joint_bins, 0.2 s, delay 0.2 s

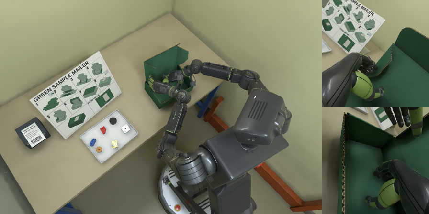R joints 62 26 -77 69 83 -46 -27, 563 -59 17, 1 0 -100, 47 88 1, 57, tips 15 11 124, 21 84 125, 4 83 125, -13 84 121, -28 86 110. L joints 26 0 -42 96 -43 -79 133, 592 48 156, 85 -31 -42, -34 -94 -1, 45, tips 15 -17 124, 21 -80 126, 4 -75 125, -12 -77 121, -28 -79 109. Torso joints 439. Base. Camera -31 475 1280, 35 -28 -89, -48 -87 8

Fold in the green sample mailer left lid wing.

128 128 128 128 128 128 128 149 128 128 128 128 128 128 128 128 128 128 128 128 128 128 128 145 127 120 101 136 133 142 114 128 128 128 128 128 128 128 128 128 128 128 128 128 128 128 128 128 128 128
